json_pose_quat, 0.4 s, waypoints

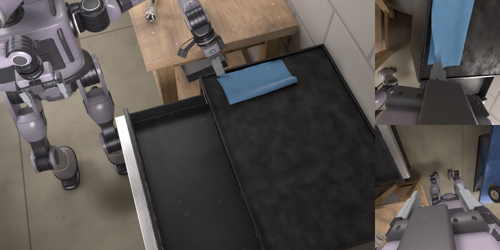R 336 63 1140, 0 0 -100, 0 -100 0, 94. L 313 601 1014, 37 24 -90, 93 0 38, 0. Camera 1153 313 2187, -50 10 -86, 27 96 -5
{"right": {"position": [0.336, 0.063, 1.140], "rotation": [0.000, -1.000, 0.000, 0.000], "gripper": 0.094}, "left": {"position": [0.313, 0.601, 1.014], "rotation": [0.051, 0.672, 0.706, 0.219], "gripper": 0.000}}

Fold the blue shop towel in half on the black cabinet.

{}
